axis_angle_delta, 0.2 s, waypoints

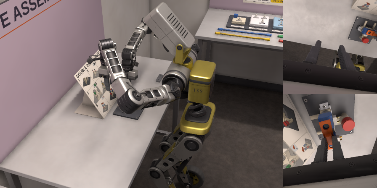R 341 62 135, 0 21 -98, -100 -1 0, 13. L 321 299 322, 0 0 -100, 0 -100 0, 42. Base. Camera -277 1456 1190, 29 -76 -58, -94 -34 -2

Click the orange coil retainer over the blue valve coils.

right position: -0.1 -0.1 -0.2; gripper: 0.0
left position: 0.0 0.0 0.0
